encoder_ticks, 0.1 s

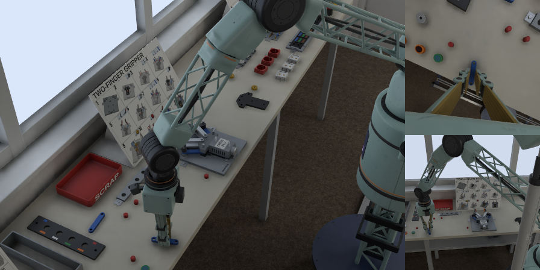R joints -52 57 89 0 34 33, 568 685 830, 0 0 -100, 32 -95 0, 15. Torso joints 192. Base. Camera -1 1554 2105, 35 -68 -65, -89 -46 0
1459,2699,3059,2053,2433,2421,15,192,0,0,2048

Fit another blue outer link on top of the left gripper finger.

1463,2678,3067,2053,2447,2418,0,192,0,0,2048
